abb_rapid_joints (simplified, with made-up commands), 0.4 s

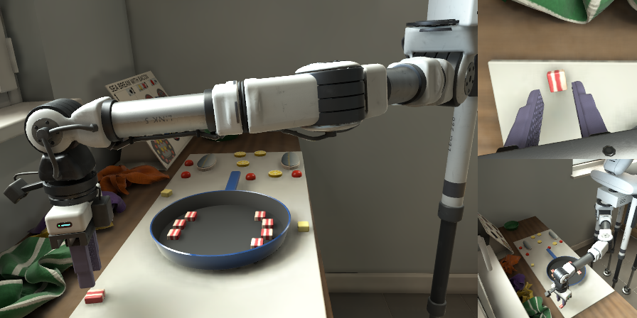R joints -54 94 97 49 83 87 -8, 835 339 63, 0 0 -100, 24 -97 0, 32. Torso joints 581. Base. Camera 538 806 391, 12 -94 -31, -99 -11 -6
MoveAbsJ [-53.9,93.6,97.0,48.9,82.7,87.0,-8.2], v10, fine, tool0;
g_MoveTo 32.0;
Set_torso [580.8];
Set_base [0.0,0.0,0.0];

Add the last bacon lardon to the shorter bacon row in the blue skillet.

MoveAbsJ [-53.9,91.0,98.1,48.9,83.9,84.4,-5.8], v100, fine, tool0;
g_MoveTo 36.6;
Set_base [-0.1,-0.1,0.0];
